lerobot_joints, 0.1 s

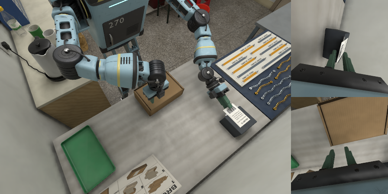R joints 112 22 -101 81 93 -80 58, 551 -105 162, 3 0 -100, -2 100 0, 32. L joints 84 22 -92 53 -15 -31 14, 778 214 79, 95 -1 -31, 31 0 95, 22. Torso joints 466. Base. Camera 811 -320 816, -40 24 -88, 56 83 -3
{"right_j1.pos": 111.7, "right_j2.pos": 22.1, "right_j3.pos": -100.5, "right_j4.pos": 81.3, "right_j5.pos": 92.9, "right_j6.pos": -80.1, "right_j7.pos": 57.6, "right_grip.pos": 29, "left_j1.pos": 83.7, "left_j2.pos": 21.9, "left_j3.pos": -91.8, "left_j4.pos": 52.9, "left_j5.pos": -14.9, "left_j6.pos": -31.4, "left_j7.pos": 14.3, "left_grip.pos": 20, "t1.pos": 466.1, "forward.pos": 0.0, "left.pos": 0.0, "turn_left.pos": 0.0}

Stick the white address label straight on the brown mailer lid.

{"right_j1.pos": 111.7, "right_j2.pos": 22.1, "right_j3.pos": -100.5, "right_j4.pos": 81.3, "right_j5.pos": 92.9, "right_j6.pos": -80.1, "right_j7.pos": 57.6, "right_grip.pos": 29, "left_j1.pos": 83.7, "left_j2.pos": 20.9, "left_j3.pos": -91.6, "left_j4.pos": 50.8, "left_j5.pos": -15.2, "left_j6.pos": -30.3, "left_j7.pos": 14.6, "left_grip.pos": 20, "t1.pos": 466.1, "forward.pos": 0.0, "left.pos": 0.0, "turn_left.pos": 0.0}
